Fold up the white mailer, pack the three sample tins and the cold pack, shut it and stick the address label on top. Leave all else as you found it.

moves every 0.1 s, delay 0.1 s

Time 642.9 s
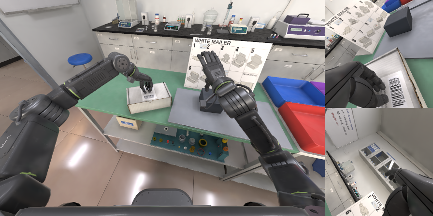C548 R540562349501556583471421554081t513469589i517611590m503611590r489611588l474605569e598602269 L478595360502600494418499443012t513471605i518450606m503443609r489450602l477448592e408565296 E500548

L501500487m500505498
L501501487
L502501488
L502502489
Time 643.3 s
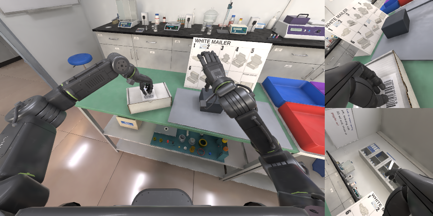C548 R540562349501556583471421554081t513469589i517611590m503611590r489611588l474605569e598602269 L479595355502600494418499443009t513471605i518450606m503449606r489450602l477448592e406566295 E500548

L502503491
L501503494
hold
hold
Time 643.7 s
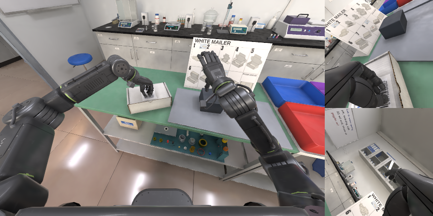C548 R540562349501556583471421554081t513469589i517611590m503611590r489611588l474605569e598602269 L479596353502600494418498443009t513471605i518450606m503449606r489450602l477448592e405566294 E500548

hold
L500500499
L500503499
L500507499
L500510499
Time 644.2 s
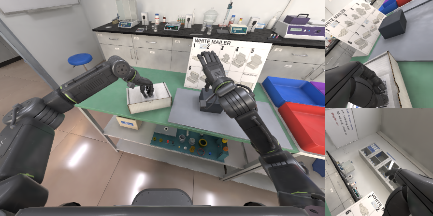C548 R540562349501556583471421554081t513469589i517611590m503611590r489611588l474605569e598602269 L479597353502600494418498443009t513471605i518450606m503449606r489450602l477448592e405567294 E500548

L500510499
L499510499
L499508499m500499501
L499506499
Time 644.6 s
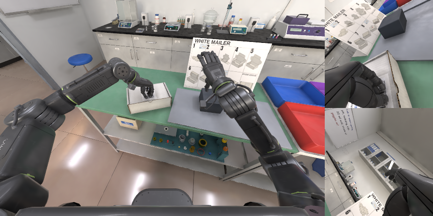C548 R540562349501556583471421553081t513469589i517611590m503611590r489611588l474605569e598602269 L480598353503600495418500443008t513471605i518451605m503451604r489450602l477448592e405568295 E500548

hold
L499505499i500499500
Lm500498502
Li499498500
L498504498m500497502
Lt499500499
Li500499500
hold
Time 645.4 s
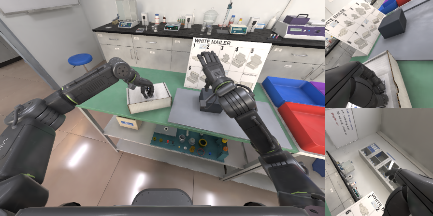C548 R540562349501556583471421554081t513469589i517611590m503611590r489611588l474605569e598602269 L480597353502600495418499443008t513471604i517449605m503451604r489450602l477448592e405567294 E500548

L499505499m500497502
Lt500500501m500497503
Li501500500
Lm500496503
Lt501500500i500501500
Lm500495503
hold
Lm500495504
hold
L499498499i500499500m500493504r500499500l500499500
L499494499
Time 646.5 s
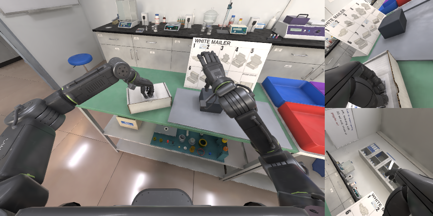C548 R540562349501556583471421554081t513469589i517611590m503611590r489611588l474605569e598602269 L480597353502600495418499443008t513471605i517450605m504451605r489450602l477448592e405567295 E500548

L497487499500498500500t500505500i500495500m500488503r500495500l500495500
L496477499501496499500m500489501r500496500l500496500
L491469499502495498500m500497498r500496500l500496500
L485468501503494498500t500507500i500494501m500499498r500494500l500494500
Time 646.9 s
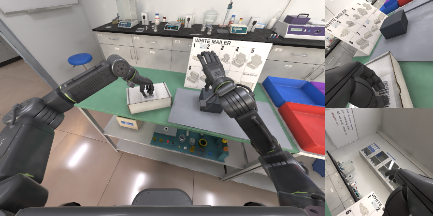C548 R540562349501556583471421554081t513469589i517611590m503611590r489611588l474605569e598602269 L479594353503600495419499442018t513475605i517446605m504441608r489446602l477444592e405566294 E500548

L478470502504493498500t500504500i500496500m500501498r500496500l500496500
L472475503504492498500t500509500i500491500m500495499r500492500l500492500
L469477503504491498500t500503500i500497500m500498500r500497500l500497500
L468478503504491498500t500508500i500493500m500493500r500493500l500493500
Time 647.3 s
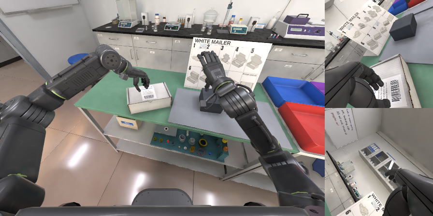C548 R540562349501556583471421554081t513469589i517611590m503611590r489611588l474605569e598602269 L472583354506600500425504435031t513482605i517439605m504438605r489438602l477436592e399562290 E500548

L468478502504491498500t500503500i500497500m500497500r500497500l500497500
L467479501504491498500t500508500i500492500m500493500r500492500l500493500
L467480500504491498500t500503500i500498500m500498500r500498500l500498500
L466482499504490498500t500507500i500493500m500493500r500493500l500494500e481492482
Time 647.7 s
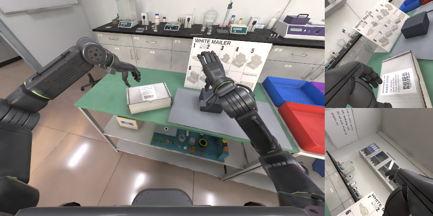C548 R541562349501556583471421554081t513469589i517611590m503611590r489611588l474605569e598602269 L461576355508600505432509427044t513489605i518432605m504432606r489432602l476430592e392560285 E500548

L465483497504490498500t500503500i500497500m500497500r500497500l500497500
L465484496505490498500t500508500i500492500m500492500r500492500l501495499
L465485495504490498500t500503500i500497500m500497500r500497500
L465486495504491498500t500508500i500493500m500493500r500493500l500494498
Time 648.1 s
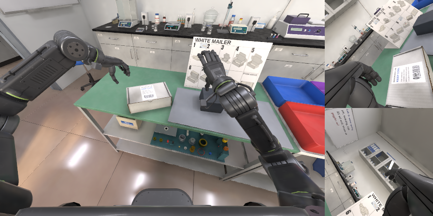C548 R541561349501556583471421554081t513469589i517611590m503611590r489611588l474605569e598601269 L449570355509599511441515421056t512495605i518426606m503426606r489425602l477425592e386557278 E500548

L465488495504491498500t500504500i500496500m500496500r500496500
L464489495504491498500t500509500i500491500m500491500r500491500l500493497
L464490494504491498500t500505500i500496500m500495500r500495500l500496498
L463491493504491498500t500508499i500493499m500492500r500492500l500494497
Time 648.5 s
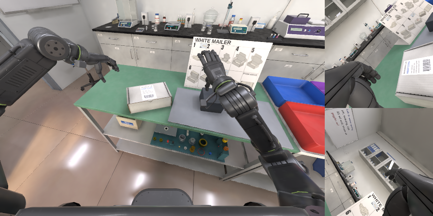C548 R541561349501556583471421554081t513469589i517611590m503611590r489611588l474605569e598601269 L438566354510598517450520416073t512503605i518417606m503418606r489418603l477418589e380556270 E500548

L466492493504492498500
L472494494503494499500t500505499i500495499m500494500r500495499l500496498
L481497496502496499500m500497499
hold
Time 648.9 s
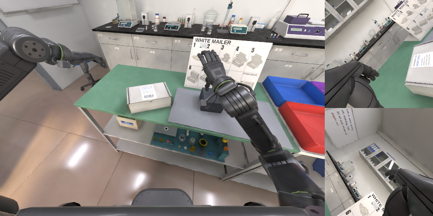C548 R541561349501556583471421554081t513469589i517611590m503611590r489611588l474605569e598601269 L427563352511597522458525412081t512510604i518412605m503411606r489411602l477413586e377556263 E500548

hold
hold
hold
hold
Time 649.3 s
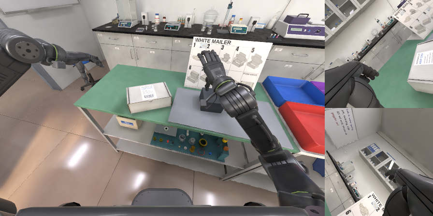C548 R541561349501556583471421554081t513469589i517611590m503611590r489611588l474605569e598601269 L425563352511597523460525412081t512510603i518412605m503411605r489410602l477413586e376556262 E500548

hold
hold
hold
hold
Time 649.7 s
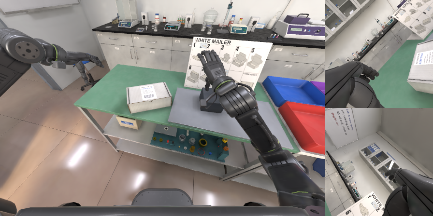C548 R541561349501556583471421554081t513469589i517611590m503611590r489611588l474605569e598601269 L425563352511597523459525412081t512510603i518412605m503411605r489410602l477413586e376556262 E500548

hold
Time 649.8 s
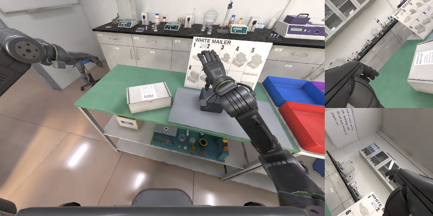C548 R541561349501556583471421554081t513469589i517611590m503611590r489611588l474605569e598601269 L425563352511597523459525412081t512510603i518412605m503411605r489410602l477413586e376556262 E500548

hold
hold
hold
hold
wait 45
done
